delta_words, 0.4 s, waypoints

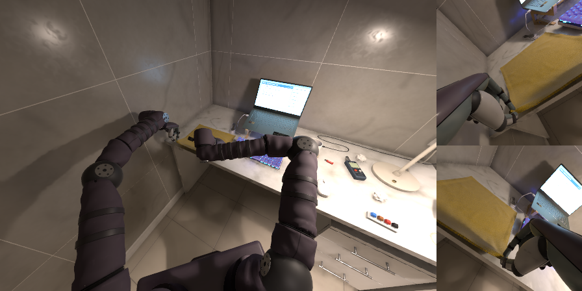R -19 605 582, 2 100 3, 48 -4 87, 0, tips 15 34 140, 15 48 140, 7 36 69, -9 34 60, -23 34 53. L -274 605 721, 2 100 3, -48 4 -88, 0, tips 14 -33 140, 15 -48 141, 7 -36 70, -9 -34 60, -23 -34 54. Camera 667, 0 67 74, 100 0 0

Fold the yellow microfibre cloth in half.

R left 14 up 36 near 26 tipnear 1 ccw 3 tipleft 1t501515496i502489495m500501498r500502498l500501499 L left 15 up 36 near 26 tipnear 1 ccw 1 tipleft 1 open 1t501485495i502513495m500499496r500498498l500499498
